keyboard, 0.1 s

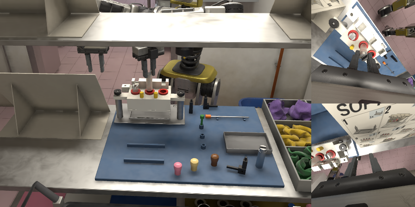R -240 526 1075, 0 100 0, -100 0 7, 36. L -33 538 1053, 0 100 0, 85 0 52, 23. Base. Camera 1637, -1 54 84, 100 2 0

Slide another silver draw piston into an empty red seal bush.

L> a1 f2 x23
